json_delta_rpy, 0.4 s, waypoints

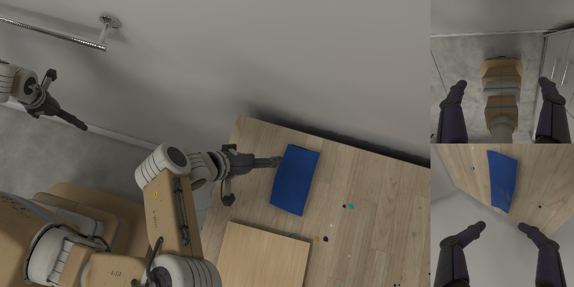R 367 -568 1024, 46 -57 -69, 2 78 -63, 59, tips 0 -38 146, 0 37 147. L 346 -18 898, 0 0 -100, 0 -100 0, 126, tips 0 75 146, 0 -74 147. Camera 120 -527 1905, 27 8 -96, 29 -96 0

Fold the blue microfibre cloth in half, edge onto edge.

{"right": {"position": {"x": -0.1, "y": 16.8, "z": 33.3}, "rotation": {"roll": 7.2, "pitch": -0.3, "yaw": 0.0}, "grip": 0.72, "thumb": {"thumb_x": 0.0, "thumb_y": -19.9, "thumb_z": 0.1}, "index": {"index_x": 0.0, "index_y": 21.7, "index_z": 0.2}}, "left": {"position": {"x": -0.1, "y": -0.3, "z": 0.0}, "rotation": {"roll": -0.1, "pitch": -0.1, "yaw": 0.0}}}
